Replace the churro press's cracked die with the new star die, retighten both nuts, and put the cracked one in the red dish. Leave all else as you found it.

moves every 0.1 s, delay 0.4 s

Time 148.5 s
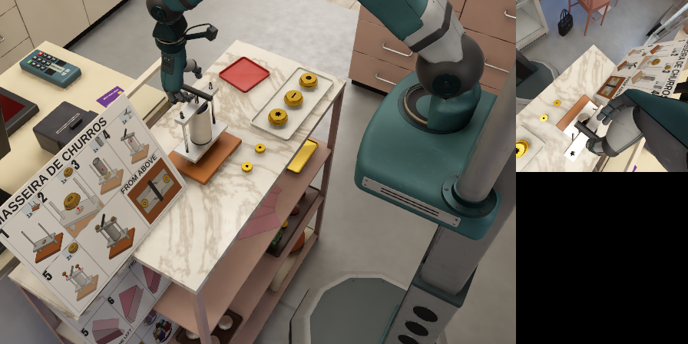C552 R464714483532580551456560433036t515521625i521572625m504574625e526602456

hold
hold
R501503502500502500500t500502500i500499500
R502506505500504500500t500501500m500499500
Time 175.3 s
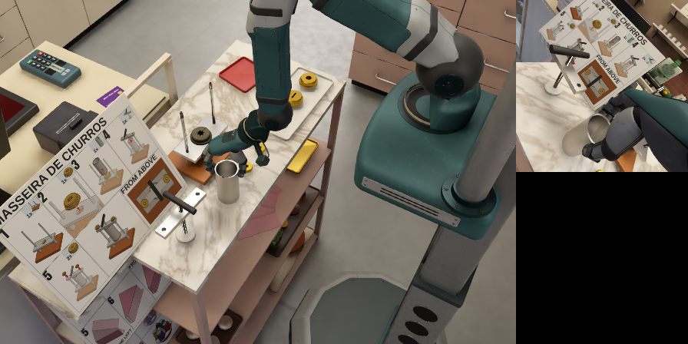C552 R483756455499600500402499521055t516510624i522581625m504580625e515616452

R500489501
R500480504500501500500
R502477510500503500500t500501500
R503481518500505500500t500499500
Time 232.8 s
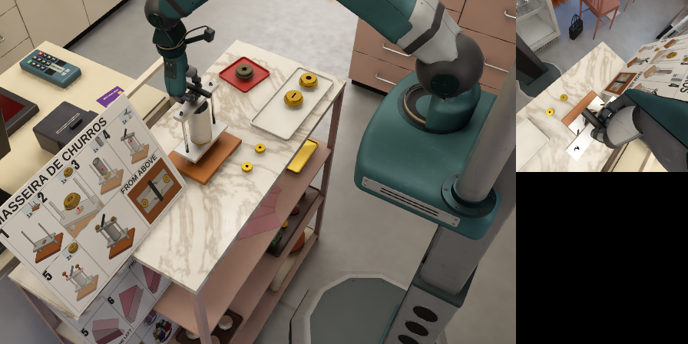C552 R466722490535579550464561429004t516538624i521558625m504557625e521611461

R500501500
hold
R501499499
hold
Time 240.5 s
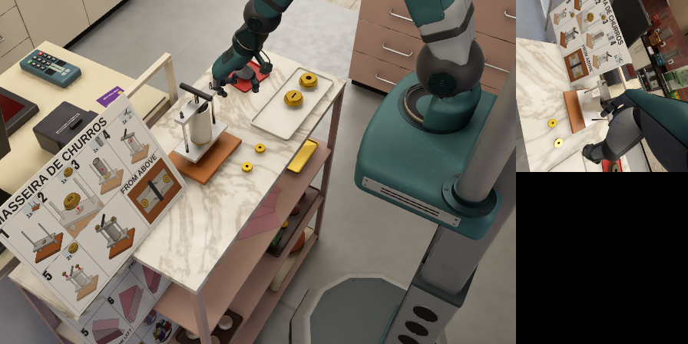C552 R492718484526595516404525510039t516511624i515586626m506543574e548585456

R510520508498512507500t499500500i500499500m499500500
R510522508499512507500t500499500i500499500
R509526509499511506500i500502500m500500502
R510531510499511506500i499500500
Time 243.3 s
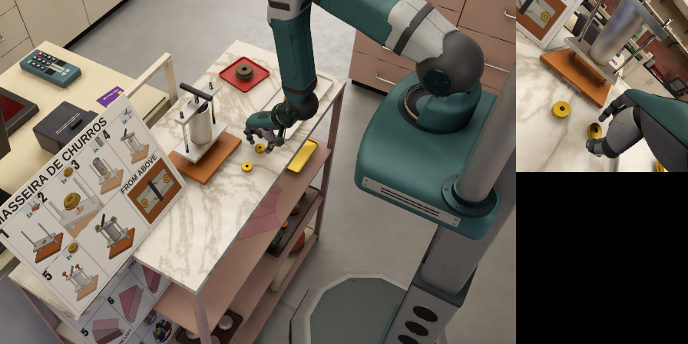C552 R504777493500600500419500559023t515520624i515573625m506543573e521636485

hold
Rt500506500i500494500
hold
R500501500i500494500
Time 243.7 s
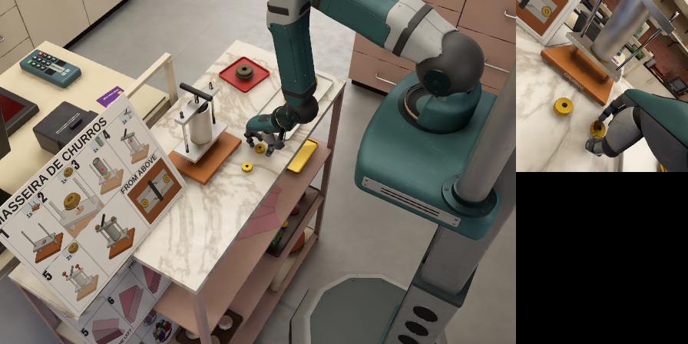C552 R504779493499600500419500559024t515520625i515574626m506543574e521639485

Rt500505500i500493500
Rt500505500i500493500
Rt500505500i500492500
Rt500501500i500496499
Rt500505499i501492498m500500499
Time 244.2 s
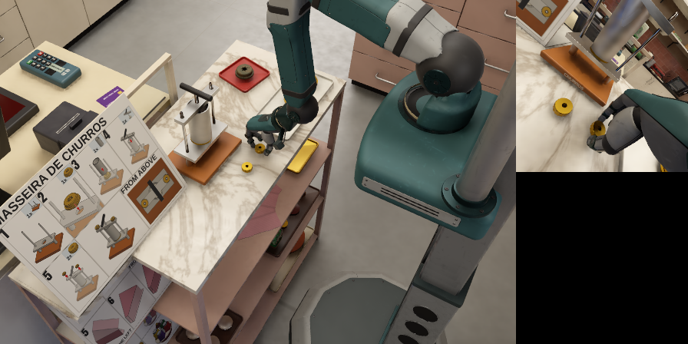C552 R504779493499600500419499559016t515525625i515570626m506543574e521639485

Rt501510497i502488496m500500497
Rt501513496i502486496
Rm500500497
Rm500500497
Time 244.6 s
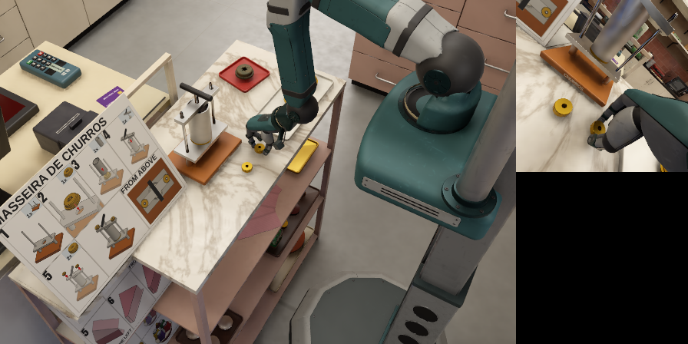C552 R504779493499600500419499559013t515527625i515567626m506543574e520639485

Rm500500497
Rm500500497
hold
R501495500m500500497
R501484500
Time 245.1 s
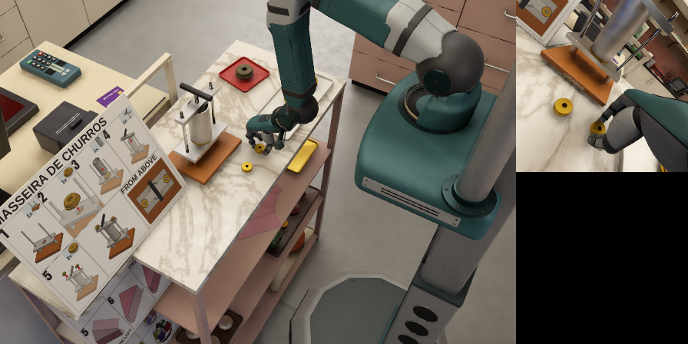C552 R504779493499600500419499559012t516528624i515565626m506544571e520639485

R501473501
R500466501m500500497
R498461501
R496456500500499500500
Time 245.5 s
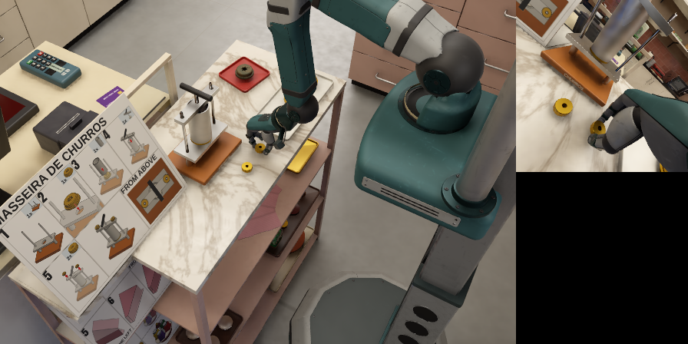C552 R504778493499600500419500559012t516528624i515565626m507544567e521638485

R495453500m500501499
R494451501
R492450502500499500500
R489449503
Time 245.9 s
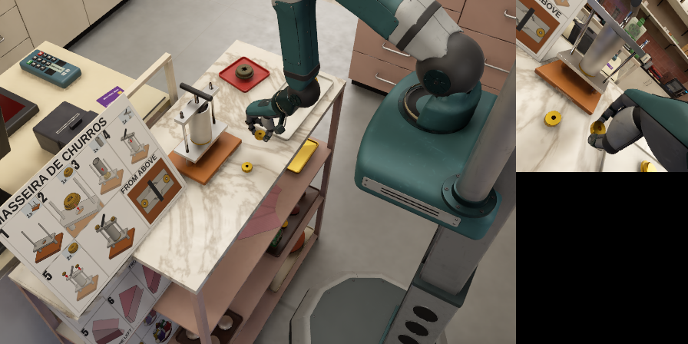C552 R503764493499600500419499559012t516528624i515565626m507544564e524625483

R483449504500498500500
R476450506500498499500
R470457507500497499500
R468467509
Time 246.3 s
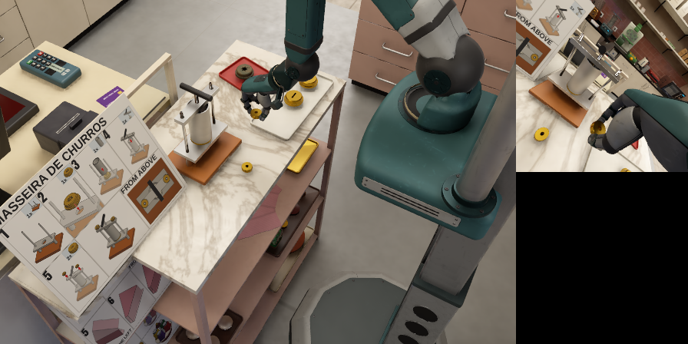C552 R501743494499600501419499558012t516528624i515565626m507545563e533606475

R466478510500498500500
R463487511500498500500
R465494510500498500500
R470500510500498500500
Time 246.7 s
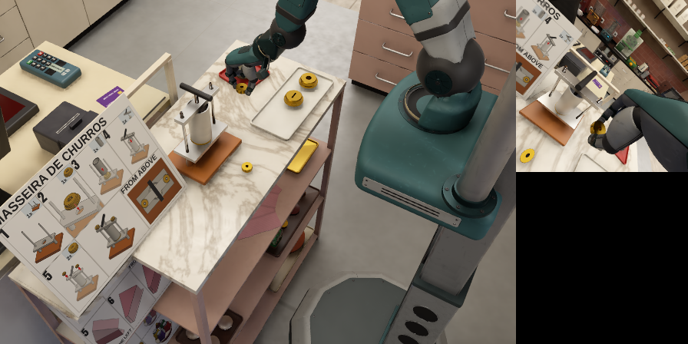C552 R491725496500600500417500555012t516528624i515565626m507545563e544591466

R479502507
R490502504
hold
hold
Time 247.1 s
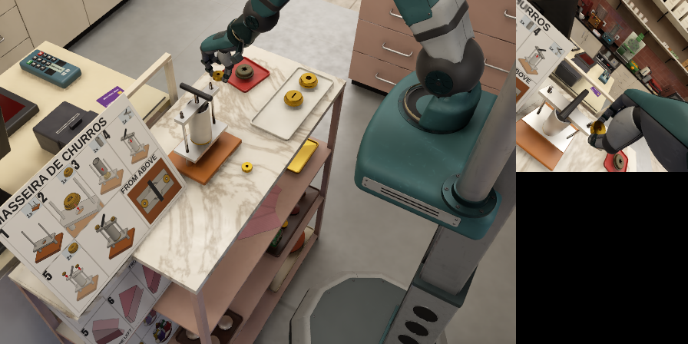C552 R477720500500600500415500553012t516528624i515565626m507545563e543591464

hold
hold
R499503501
R499507501
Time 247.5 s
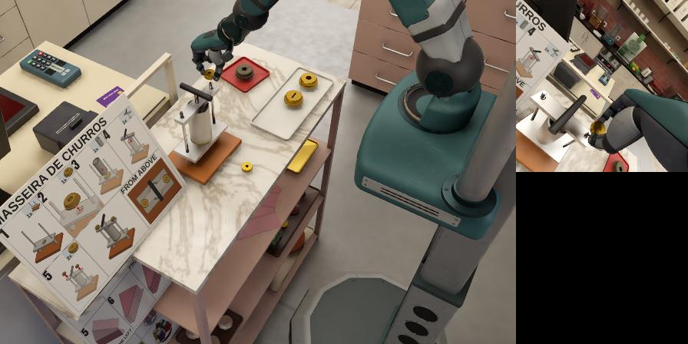C552 R473721502500600500415500552012t516528624i515565626m507545563e540594465

R499509501
R500508501
R500506500
R501505500
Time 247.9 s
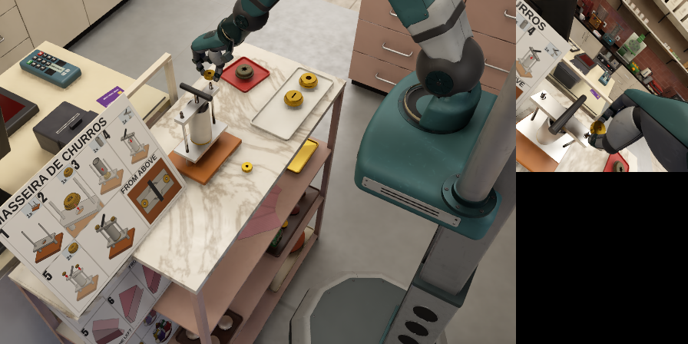C552 R473721502500600500415500552012t516528624i515565626m507545563e540594466

R500504500
R500503500
R500503500
R500504500
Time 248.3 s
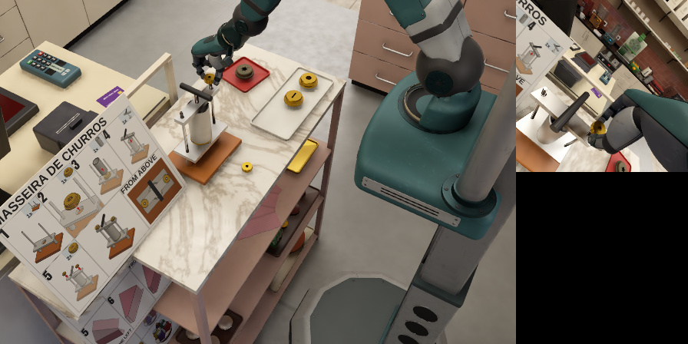C552 R472725502500600500415500552012t516528624i515565626m507545563e538596467

R499504500
hold
R500501500
hold
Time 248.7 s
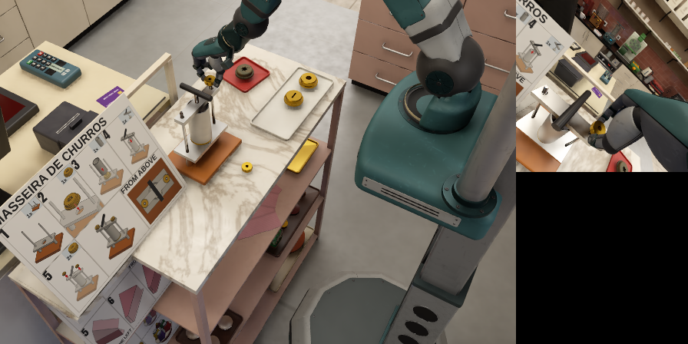C552 R473726502500600500415500552012t516528624i515565626m507545563e537597467

hold
hold
R500501500
R500503500
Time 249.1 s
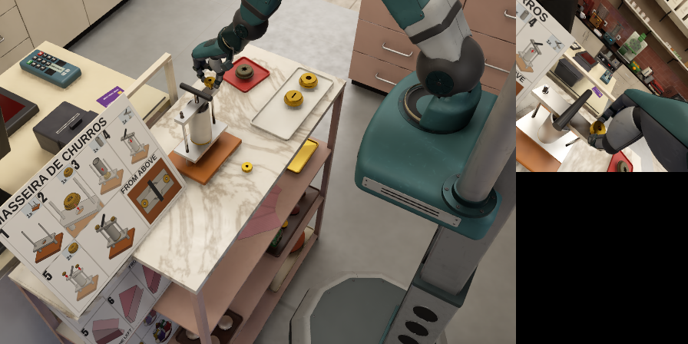C552 R472727502500600500415500552012t516528624i515565626m507545563e536598468

R500503500
R500503500
R500502500
R500503500
hold
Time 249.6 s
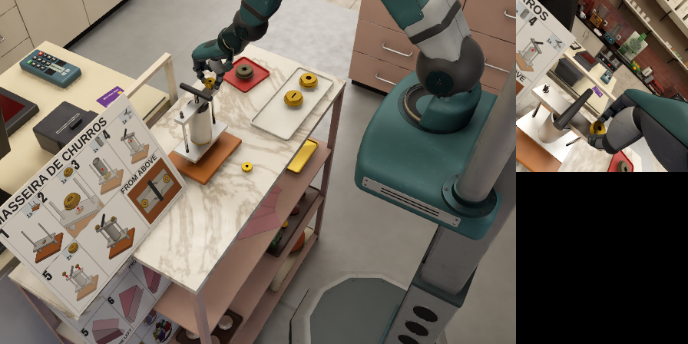C552 R472728502500600500415500552012t516528624i515565626m507545563e536598468

R499503500
hold
hold
hold
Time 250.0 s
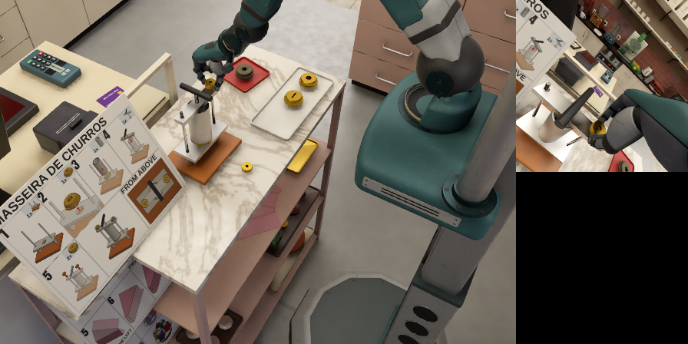C552 R473728502500600500415500552012t516528624i515565625m507545563e535599468

R500502501498504501500
R501502501495508503500
R501503501493511504500
R501503501493513505500
R502502502492514506500
R502502502492515507500
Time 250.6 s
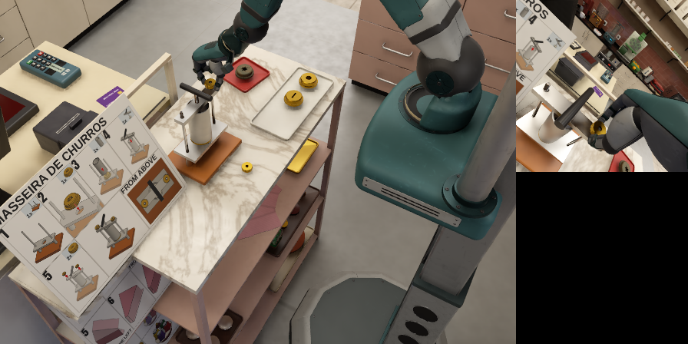C552 R472729502499600499416500554012t515527624i515565625m507545563e535599468

R502503501491516508500
R503503501491516508500
R503503501491516509500
R503503501492515510500
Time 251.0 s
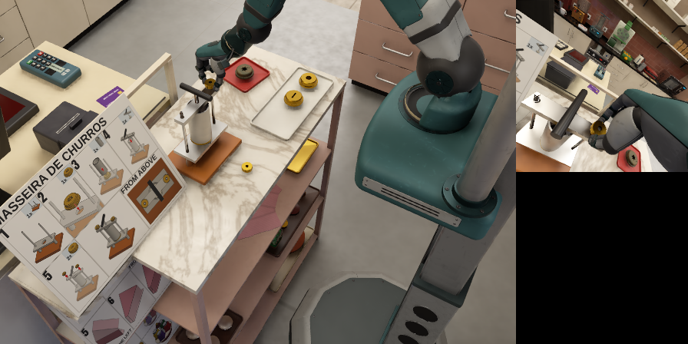C552 R473729502491599490426500567012t514527624i515565625m507545563e536599469

R503503500493515511500
R503503500493514511500
R503503500493513511500
R503503500494512511500
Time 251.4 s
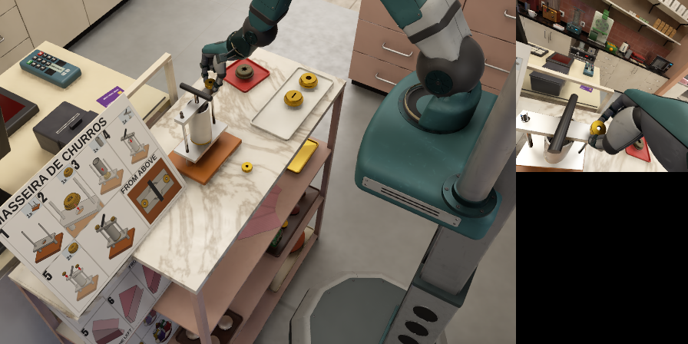C552 R473729502477596482442501582012t514527624i515565625m507545563e536599470

R503503500494511510500
R503503499495510510500
R503503499496508510500
R502503499496507509500
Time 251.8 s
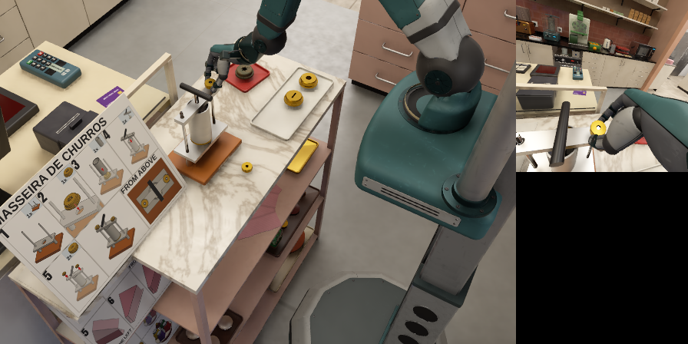C552 R473729503458589480459502591012t514527624i515565625m507545563e535601471

R502503499497506508500
R502502500497505506500
R501502500498503504500t503514497i501488497
hold
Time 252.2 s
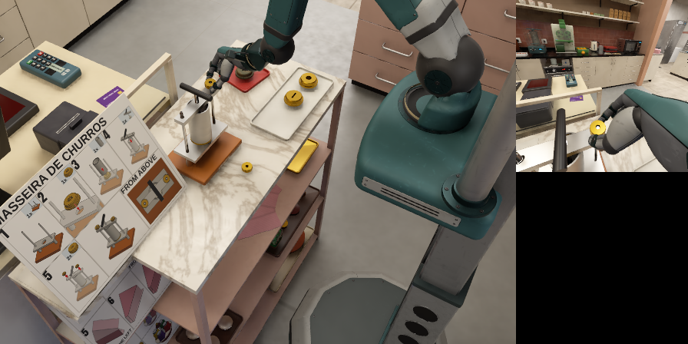C552 R473729503443580481471503596012t514527624i515565625m507545563e534603473

hold
hold
Rt502510498i501491498
R500501500500500499500t500503499i500497499
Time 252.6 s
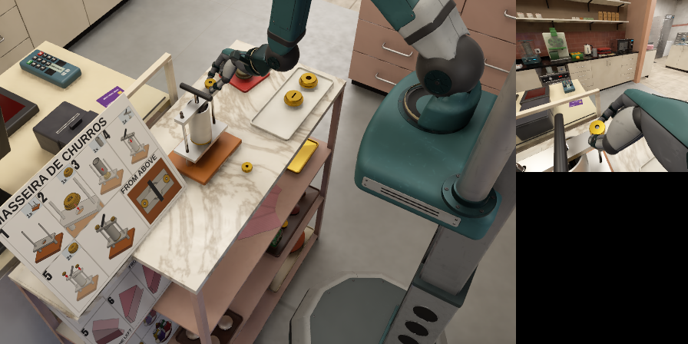C552 R473729503435574482478504597012t515527624i515565625m507545563e532605474

R499500500501498497500t500499500i500501500
R499500500501497495500
R499499500502495493500t500498500i500503500
R499499500503494492500t500499500i500501500
R499499500503493491500t500492500i500508500m500500502
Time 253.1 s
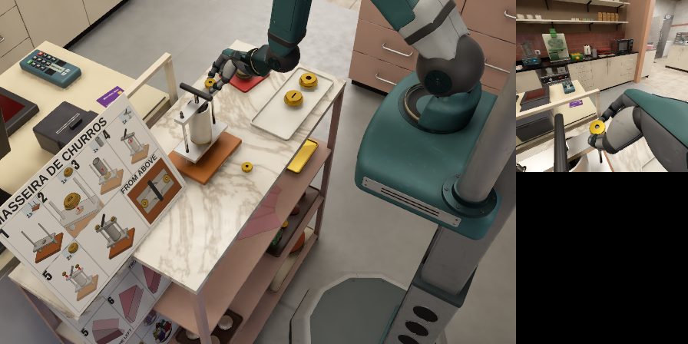C552 R474729503435574482478504597013t515527625i515565626m507545563e532605474

R499498500503492490500t500495500i500505500m500499505
R498498500504490489500t500488500i500512500m500500506
R498498500505489489500t500497500i500503500m500500506
R498499500506488489500t500491500i500509500m500500506
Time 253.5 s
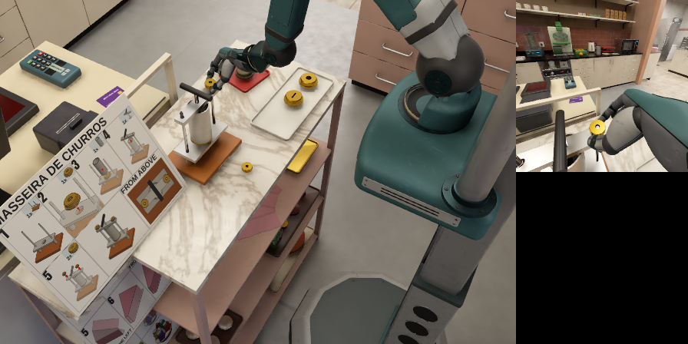C552 R473729503443580481472503596016t515525625i515568626m507545563e534603473

R498499500506487489500t500497500i500503500
R498499499507486489500t500493500i500507500m500499503
R499499499508485489500t500496500i500503500
R499499498508484490500t500494500i500506500
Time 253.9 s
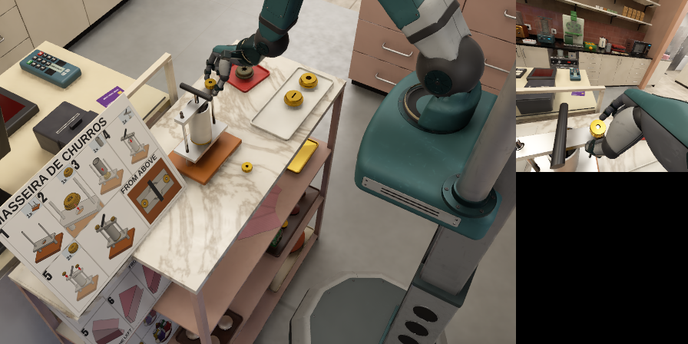C552 R473729502458589479460503592030t515516625i515578626m507544569e535601471

R499499498508484491500t500494500i500506500
R500499498508485492500
R501499497508485493500t501495500i501505500
R501499497508486494500
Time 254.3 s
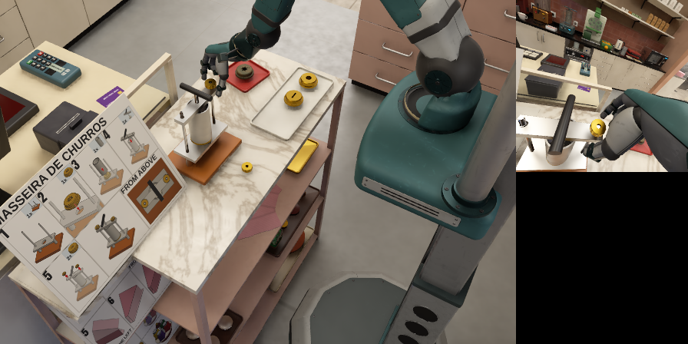C552 R474729502477596482443501582038t515510625i515584626m507543574e536599470

R501499497508486495500t500496500i500504500
R501500497507488496500
R502500497505490496500
R506500494503494498500
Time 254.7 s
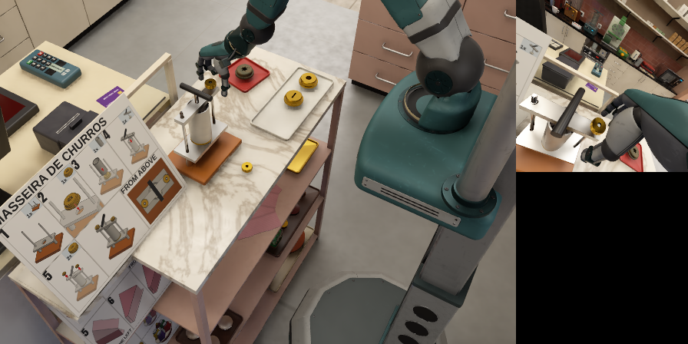C552 R474729502491599490426500568047t515504625i515590626m507543574e536598469

R509500492
R510500493
R509500497
R509500501500501500500
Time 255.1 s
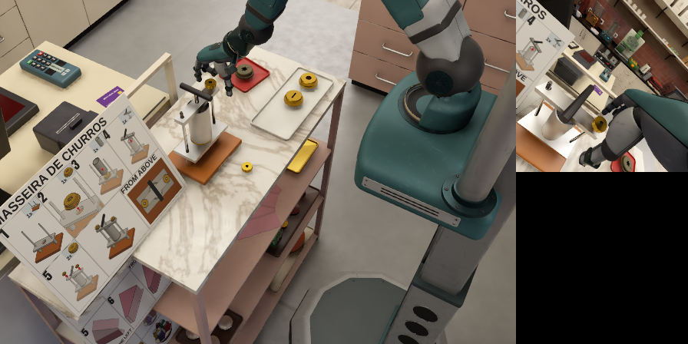C552 R475729501499600499416500554053t515501625i515594626m507543574e536598468

R509500503500502500500
R511500504i500496500
R512500503500502499500
R511500500i500493500
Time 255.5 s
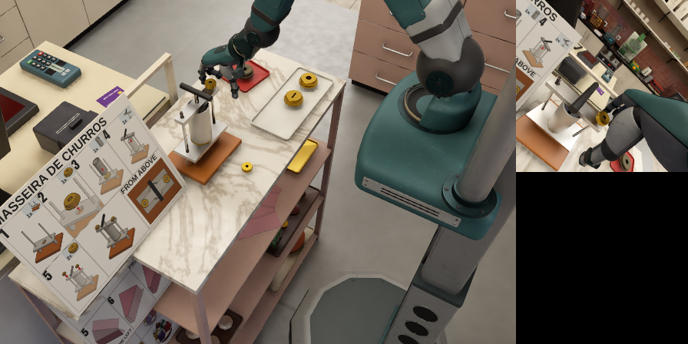C552 R479729499499600500415499552053t515500625i515595626m507543574e537596467

R510500498i500492501
R509500495i500492501
R508500492500500500500i501492501
R506501490i502493501
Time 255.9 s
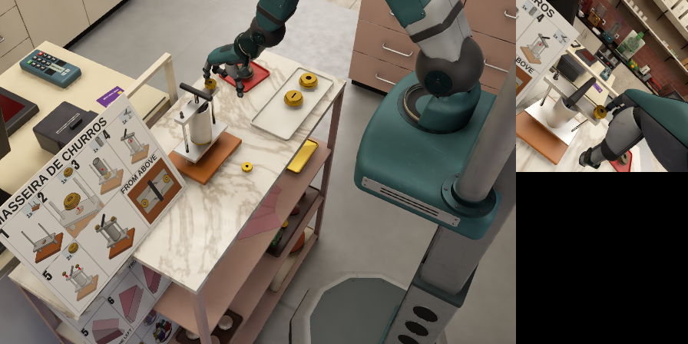C552 R482729500499600501416499554055t515500625i515598625m507543574e539596468

R503501489500499500500i503494501
R500501489500498500500
R497500489500497500500i503499501
R494500489500497499500i502502501
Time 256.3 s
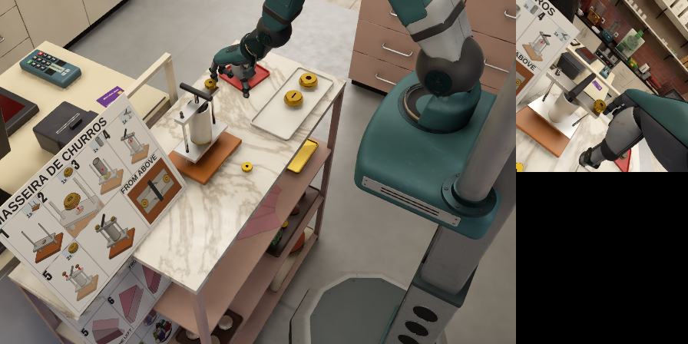C552 R486729499500600500416499555053t515500625i513594625m507543574e540594468

R492500491500497499500i502504501
R490500494500498500500i502506500
R489500497500498500500i501507499
R489500499i501508499
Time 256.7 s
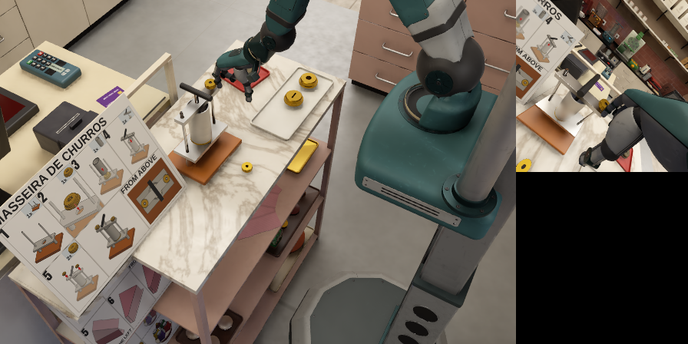C552 R487729495499600500415499553049t515500625i515586626m507543574e540594466

R489500502i500510498
R489501506i499512498
R491500508i498511498
R494500510500501500500i498510498
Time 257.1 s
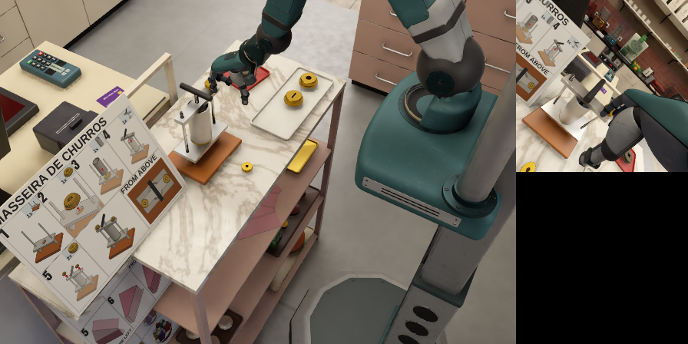C552 R484729493500600500414500551049t515500625i517586627m507543574e539594465

R497500511500502501500i497507498
R499500511500503501500
R502500510i497500500
R504500509500502500500i499495501
